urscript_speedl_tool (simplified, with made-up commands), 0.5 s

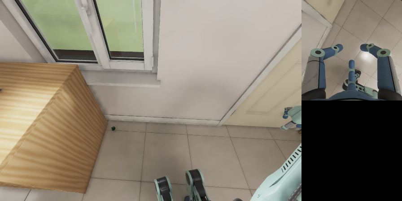R 702 546 308, 34 93 15, 2 16 -99, 51, tips 0 -34 146, 29 16 147, -29 17 147. Base. Head -12 50. Camera 1250, 0 77 64, 100 0 0

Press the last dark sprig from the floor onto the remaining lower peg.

speedl(in_tool([-0.270, -0.142, 0.266, 0.08, -0.07, -1.00]), a=5)
rq_move(163)
set_thumb([0.000, 0.000, 0.000])
set_index([0.000, 0.000, 0.000])
set_middle([0.000, 0.000, 0.000])
set_base([0.000, 0.000, 0.000])
set_head([0.00, 0.00])
